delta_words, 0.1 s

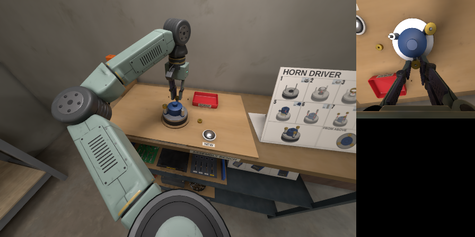R -5 317 476, 0 100 0, -93 0 37, 20. Base. Camera 437, 0 70 71, 100 0 0

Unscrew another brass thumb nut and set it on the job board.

R left 1 ccw 3 close 9 B500500500
